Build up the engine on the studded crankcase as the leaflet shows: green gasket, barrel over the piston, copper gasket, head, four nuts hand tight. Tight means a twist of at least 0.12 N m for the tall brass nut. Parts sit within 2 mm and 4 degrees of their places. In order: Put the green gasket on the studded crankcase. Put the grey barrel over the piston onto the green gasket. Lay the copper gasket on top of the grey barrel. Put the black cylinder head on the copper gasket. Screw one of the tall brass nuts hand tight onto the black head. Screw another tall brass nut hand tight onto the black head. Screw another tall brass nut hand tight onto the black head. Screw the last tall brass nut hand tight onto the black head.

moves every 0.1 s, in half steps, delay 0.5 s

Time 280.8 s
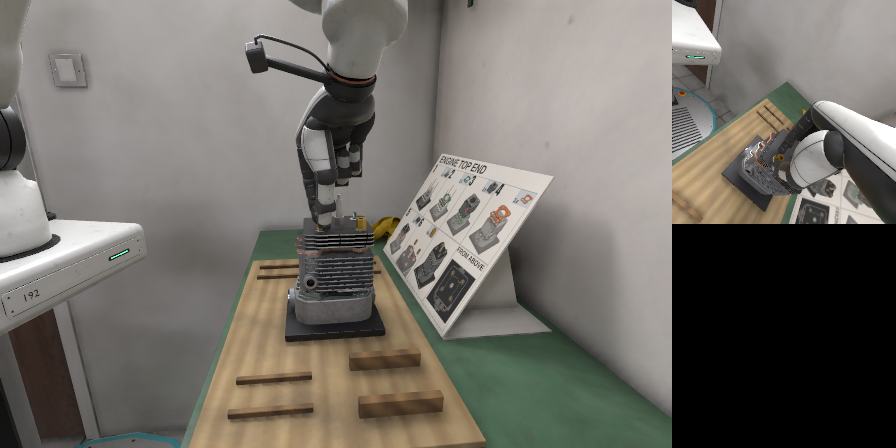C516 R492537388502600499463501593005t522548676i523585678m509564589r485561580l469559573e412432375

R499500498498404501500m499500506r500499506
R497498500498404501500m499501506l500500502
R497498500497412500500m500500503r500500503
R497498500497446500500m500500503r500500503l500500502
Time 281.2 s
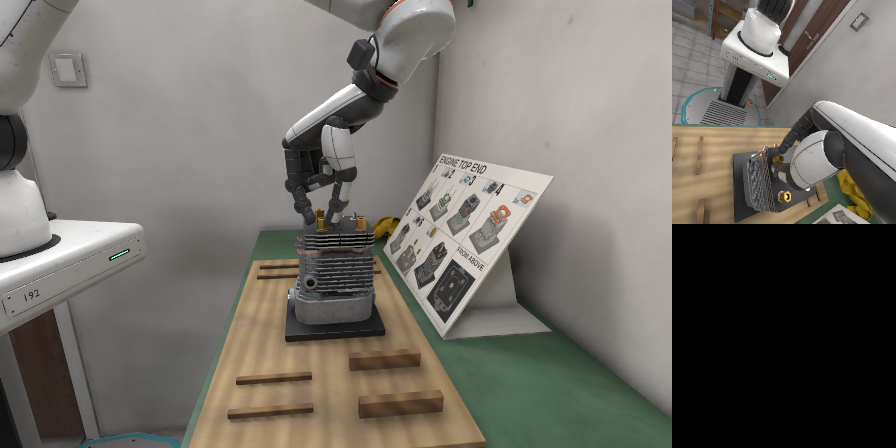C516 R492537388501600500410501544007t521546676i523587678m509562593r486559582l469558574e424440381

Rm500500503r500500503l501500502
Rm500500503r500500503l501500502
R499498498497500500500l501500502
Rl500500502
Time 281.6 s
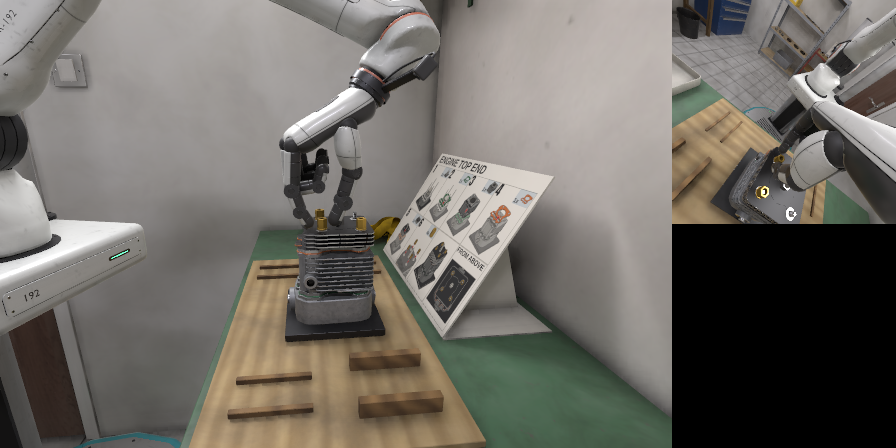C516 R492538388500600501404501473009t521546676i522588678m509562601r486557589l469556579e425442390

R497498500t500501500i500498500l500499502
Rt500503500i500496500
R497498500500502500500
R499498498500508500500i501496500
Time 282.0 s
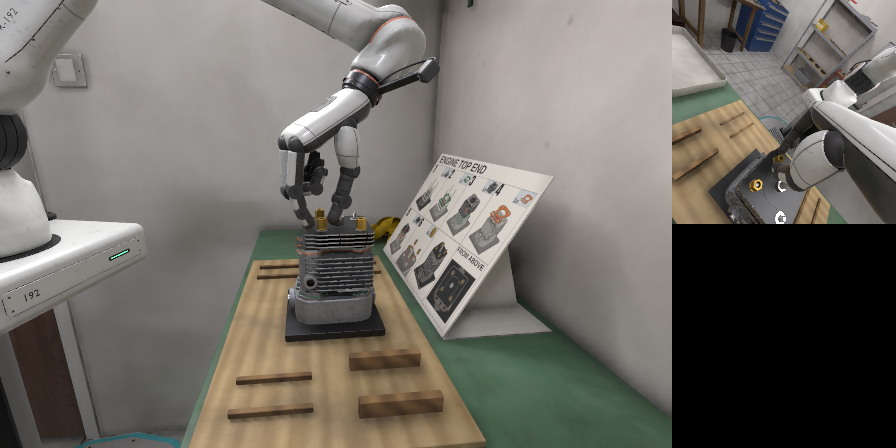C516 R492538388500600500409500459008t521546676i522588678m509562604r486557593l470556582e423440393

R497498497502520499500t499503500
R496498498502550499500t500501500i500498500
R497498500502580499500t501512497i501488496m500500497r500500497l501501498
R499500498500596500500t503523492i504478491m500499495r500500496l501501496
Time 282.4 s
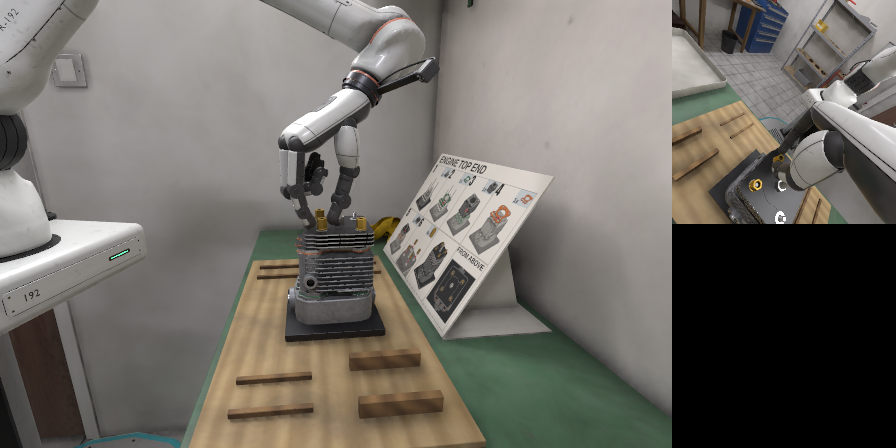C516 R492538388500600499409500459005t522547676i522585678m509562605r486557594l469555584e423440393

R497500497503600500500t503525491i504476490r500500496
R497498497503600500500t503523492i504478491m500500495r500500496l501501496
R497498497504598499500t503521493i503479492m500500495r500500496l501501497
R497498497503600497500i504480493r500500496l501501497
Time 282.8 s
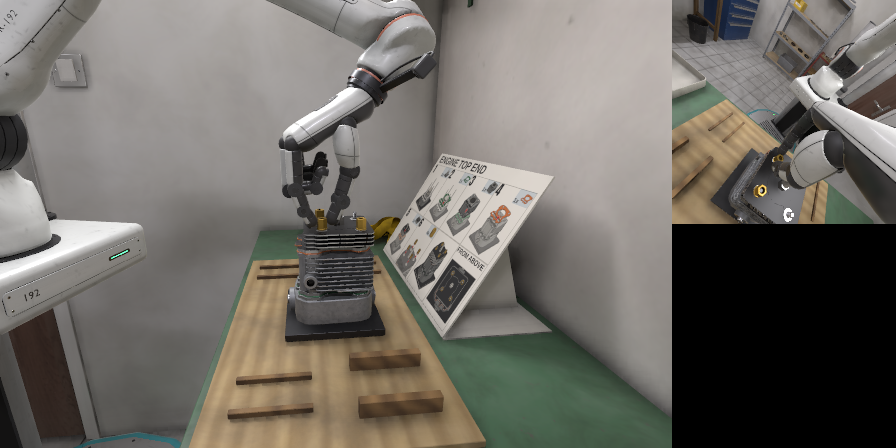C516 R492537388501600499400501494001t521549676i523581678m509562605r486557593l470555584e426442389

R497498497503598497500t503520493i503481493m500500496r500501496l500501497
R497498497503600497500t504518494i503482493m500500496r499501496l500501497
R497498497503600497500t504516495i502485494m500500496r499501496l500501497
R497498497500598497500t503514496i502486495m500500496r499501496l500501497
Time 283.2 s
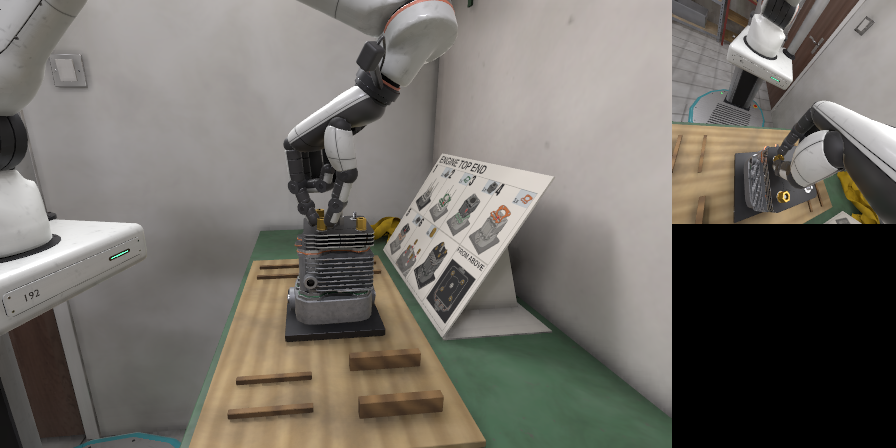C516 R492538388500600498417501556000t520551676i523580677m509562599r486557589l470557579e425442382

R497498497500594497500t503513496i502487496m500501497
R496498495502558496500i502488496m500501497r500502498l500501498
Rt503512496m500502498
Rt502511497i502488496r500502499
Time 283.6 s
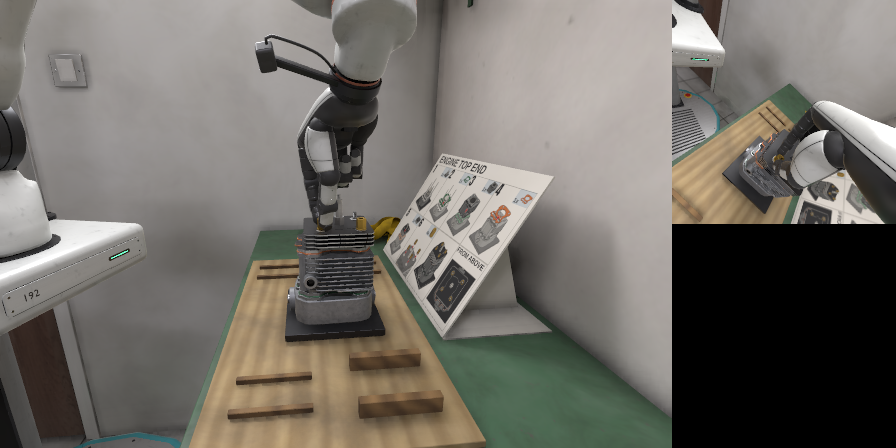C516 R493538388500600499478501597000t520551676i523580677m509562594r486558584l470558575e414433376

Rt502510497i501489496
R496498498499498498500t501507498i501492497
R496498498499486498500t501503499i501497499
R496498498499468498500t500499500i500501500r500499500
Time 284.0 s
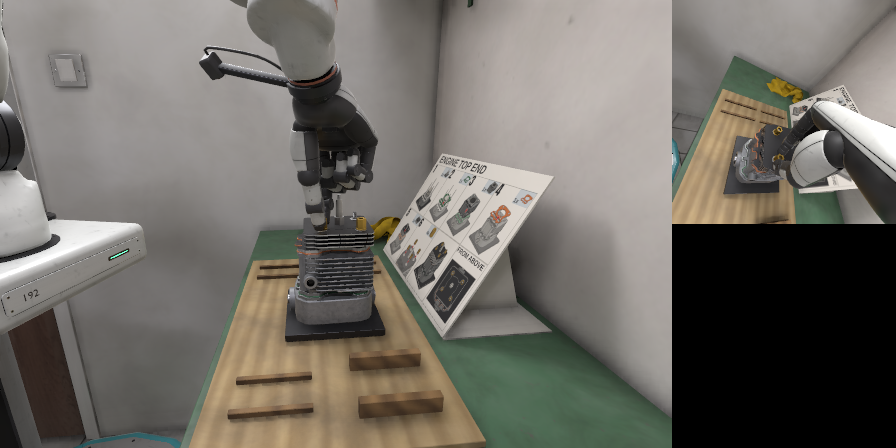C516 R493538388500600500531500595000t521551676i523581678m510563590r486559580l469559572e400424376

R497498500498442501500
R497498500498418501500t500498500i500501500
R497500500498404501500t500497500i500501500
R497502500500402503500t500497500i500502500
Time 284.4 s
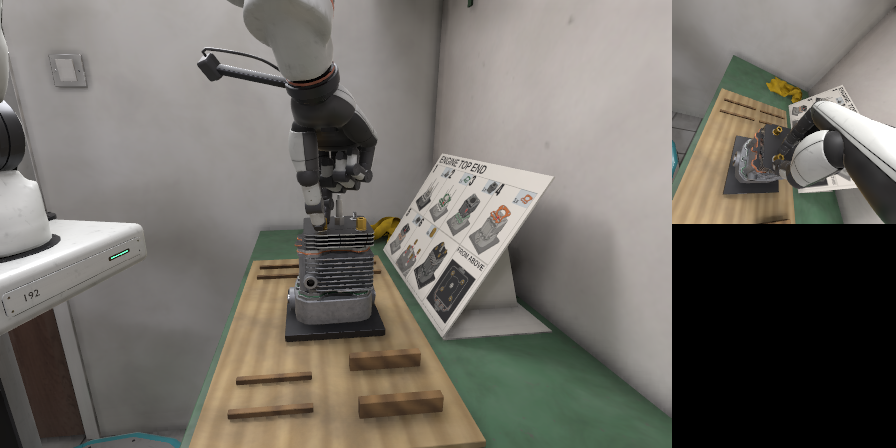C516 R493538388500600500529500596001t521551676i523582678m510564589r486560580l469560572e399424376

R497502500500404503500
R497500500498404504500i500502500m500499502r500500502l500499501
R497500500497404503500t500499500i499502500m500500503r500499506l501498505
R500502500498404501500i499502500m500496507r500499505l500498504
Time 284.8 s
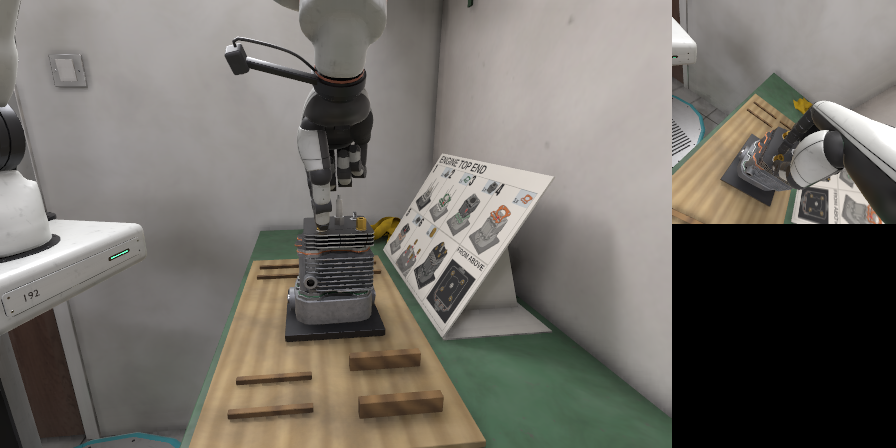C516 R492537388502600499480501598004t521549676i523584678m510564589r486560580l469560572e408429375

R500500500497404503500t500499501m499500508r500498509l501498508
R497498500496404501500t500499501m499499505l500499505
R497500500497404500500m500500503r500499506l500500504
R497498500497410500500m500500503r500500503l500500502
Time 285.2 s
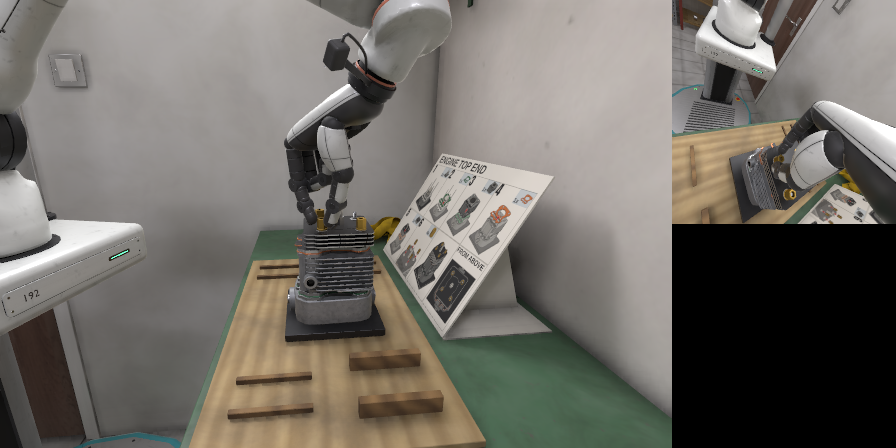C516 R492537388501600500420501559007t521547676i523586678m510564590r486559581l469559573e422439379

R498498501497446500500m500500503r500500503l501500502
R498496501497482500500m500500503
Rm500500503l501500502
Rm500500503l500499501
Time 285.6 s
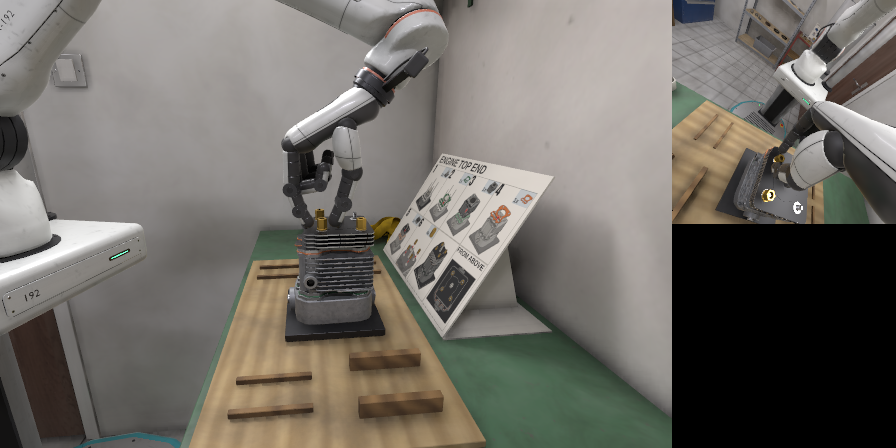C516 R492538387501600501402501481009t521545677i522588678m509562598r486557591l469557581e425442390

Rt500503500i500497500m499500504l500499502
R496498498t500506500i500495500
R496498498500502500500i500495500
R496498498500508500500t501508498i501492498m500500499r500500499l501500499
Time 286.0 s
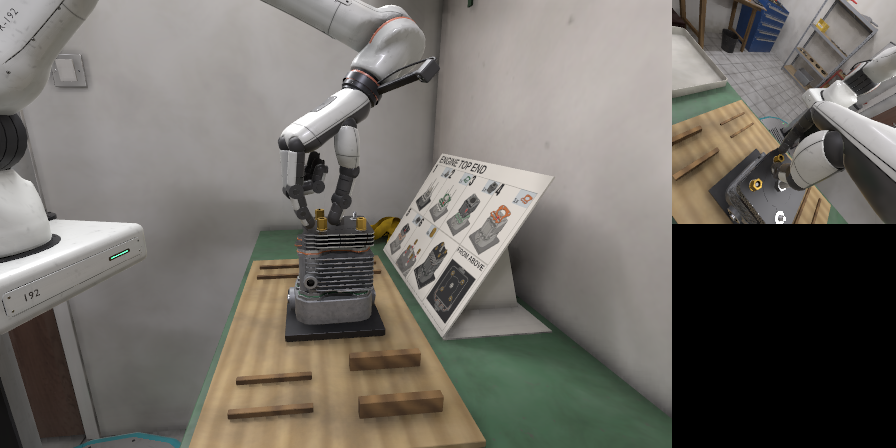C516 R493538388500600500409500458009t521545677i522588678m509561601r486557594l470557583e423440393

R496498498500520500500t502516494i503485494m500500496r500500496l501500496
R496500498500550500500t500502499i500499500m500500501r499500500l501500500
R497498497502580499500i499502501m500500502r500500501l500500501
R497498497502596499500t501508498i500496499m500500501r500501500l500500501
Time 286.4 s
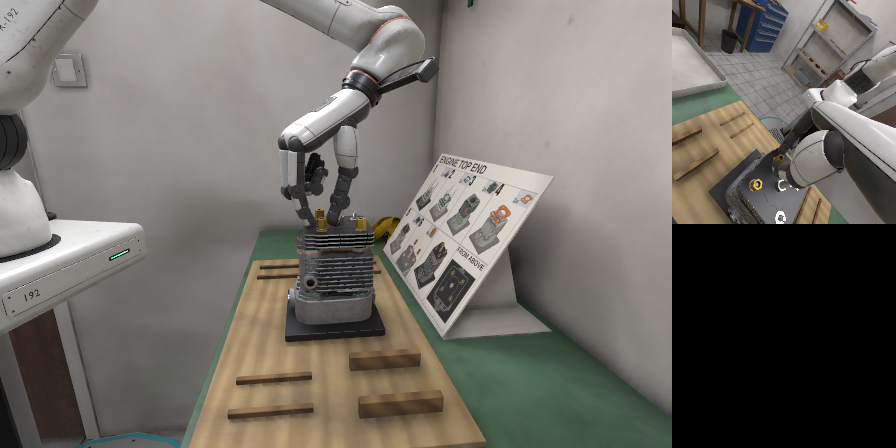C516 R492538388500600499409500459004t521549677i522585678m509561605r486557594l469556585e423440393

R497498497503600500500t503516495i502487495m500500495r500500496l500500496
R497498500503600500500t503518495i502485495l501501496
R496498498504600499500t503515496i502488496m500500495r500500496l501501496
R496498498504600499500m500500496r500500496l501501496
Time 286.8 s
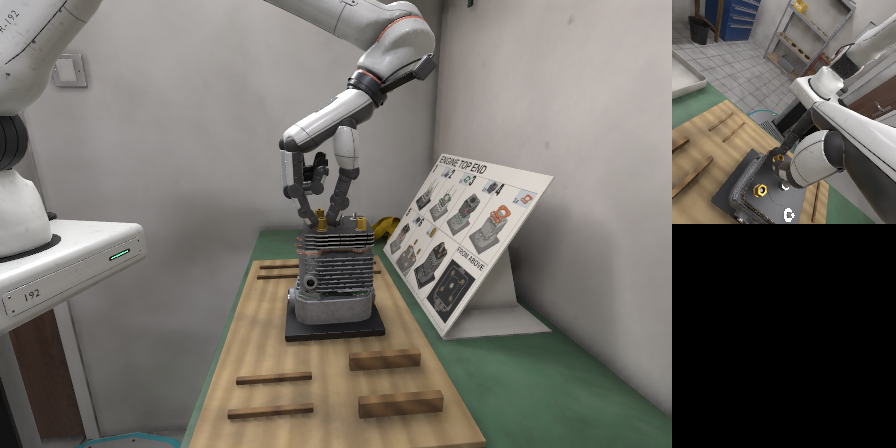C516 R492538388501600498401500485001t521549676i523581677m509561604r486557592l470555583e425441391

R497498497503598497500t503514496i502490496m500500496r500501496
R497498497503600497500t503512497i501491497m500500496r500501496l500501497
R497498497503598497500t503510497i501492497m500500496r500501496l500501497
R497498497503598497500t503509498i501493498m500500496r500501496l500501497
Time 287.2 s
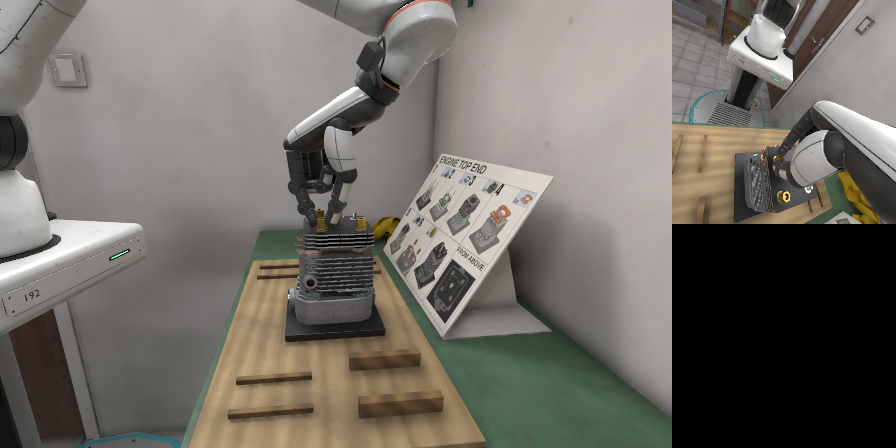C516 R492538388500600498417501556000t520550676i523580677m509562601r486557589l470556581e425441382

R496498498500592497500m500500496r499501497l500501497
R496498498500558497500t502508498m500500496r499501497
R496498498500520497500t502507498i501493498m500501496r499502498l500501498
Rt503506498i501494498
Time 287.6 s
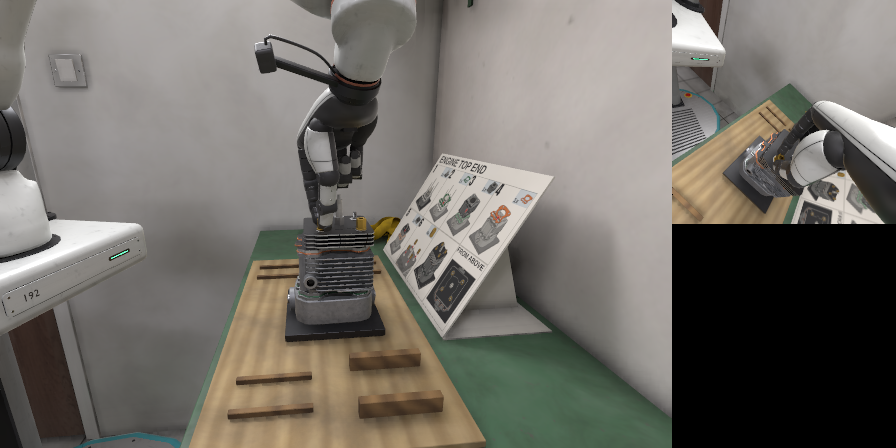C516 R493538388500600499478501598000t520551676i523581677m509562596r486558585l470557576e414433376

Rt502504498m500501499r500502499
R497498500499498498500t502503499i501496499r500501500
R497498500499486498500t500501500i500499500r500500501
R497498500500470500500t500500501i500501500r500499500
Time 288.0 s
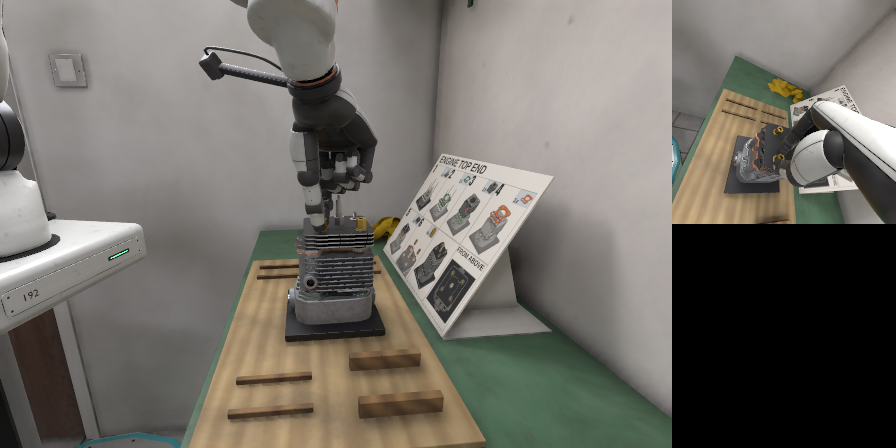C516 R492538388499600500531501595000t521551676i523582678m509562591r486559580l469559573e400424376

R497498500500440500500t500499500
R497498500500416500500t500498500i500502500
R497500500500406500500t500498500i500502500
R497502500500404503500t500496500i499504500
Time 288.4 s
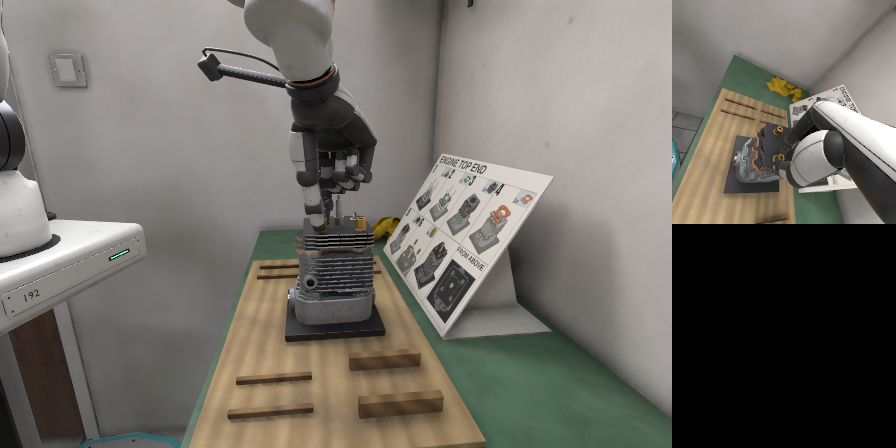C516 R492538388500600499527501596002t521550676i523583678m509564590r486560580l469559572e400424376

R497500500498404504500i499503500
R499500498497402503500
R499500498497402503500m500501504r500499503l500500504
R498502501497402503500m500498509r500498508l500498505
